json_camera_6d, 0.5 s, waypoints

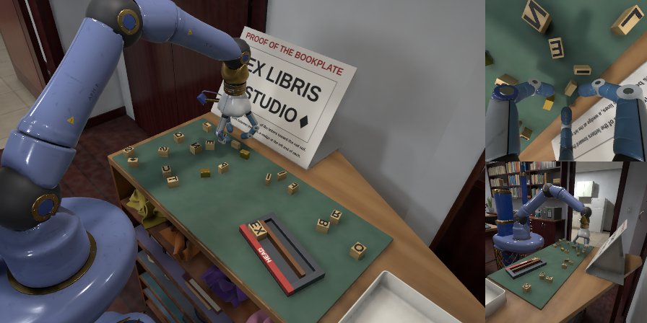R -26 -70 1040, -4 78 62, 63 -46 62, 40, tips 0 -28 133, 25 14 132, -24 15 133. Base. Camera 642, 4 -78 -62
{"arm": {"position": [-0.026, -0.070, 1.040], "rotation": [-0.773, -0.416, 0.479, 0.633, -0.461, 0.622], "gripper": 0.040, "thumb": [0.000, -0.028, 0.133], "index": [0.025, 0.014, 0.132], "middle": [-0.024, 0.015, 0.133]}, "base": [0.000, 0.000, 0.000]}

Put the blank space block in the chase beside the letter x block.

{"arm": {"position": [-0.028, -0.049, 1.056], "rotation": [-0.787, -0.405, 0.464, 0.615, -0.471, 0.632], "gripper": 0.037, "thumb": [0.000, -0.024, 0.133], "index": [0.023, 0.013, 0.132], "middle": [-0.022, 0.013, 0.133]}, "base": [0.000, 0.000, 0.000]}
